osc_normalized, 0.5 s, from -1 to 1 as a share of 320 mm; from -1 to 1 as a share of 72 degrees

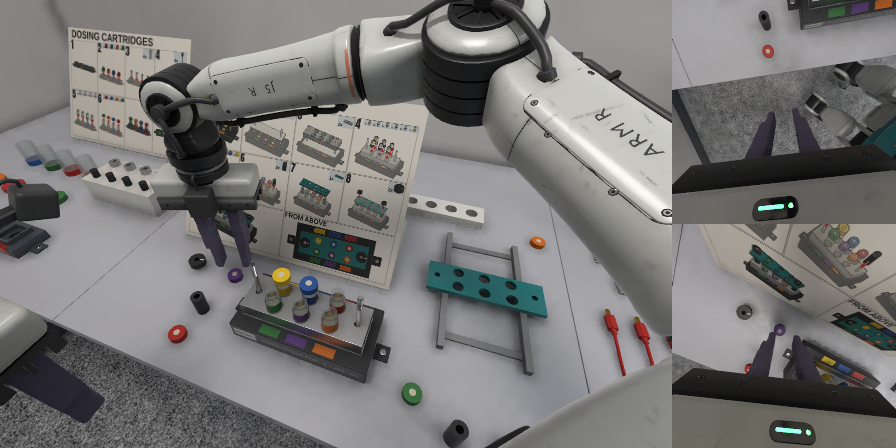R 528 -26 60, -2 0 -100, -43 -90 1, 31. L 360 160 108, 0 0 -100, -71 -70 0, 31. Base. Head -25 43. Camera 145 -35 449, 67 -31 -68, -42 -91 0

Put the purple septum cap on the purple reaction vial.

[0.013, 0.015, -0.060, 0.000, 0.000, 0.000, 0.51, 0.000, 0.000, 0.000, 0.000, 0.000, 0.000, 0.51, 0.000, 0.000, 0.000, 0.000, 0.000]
